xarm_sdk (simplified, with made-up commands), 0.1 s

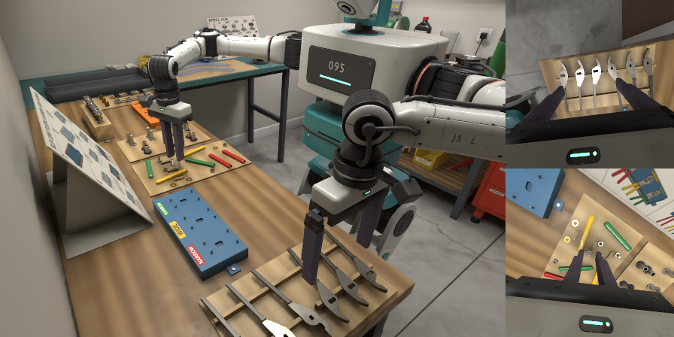R 475 -294 62, 1 0 -100, 37 -93 0, 29. L 420 288 108, -1 0 -100, 100 -1 -1, 128. Base. Camera 763 508 521, -50 -69 -53, -81 58 1
right.set_servo_cartesian([475.3, -294.2, 61.5, 179.9, -0.3, 21.7])
right.set_gripper_position(195)
left.set_servo_cartesian([420.0, 288.0, 107.9, -179.6, -0.1, 89.7])
left.set_gripper_position(850)
base.move(0.0, 0.0, 0.0)

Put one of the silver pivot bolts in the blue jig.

right.set_servo_cartesian([475.3, -294.2, 61.8, 179.9, -0.4, 21.6])
right.set_gripper_position(122)
left.set_servo_cartesian([420.3, 288.1, 107.6, -179.6, -0.1, 89.7])
base.move(0.0, 0.1, 0.0)
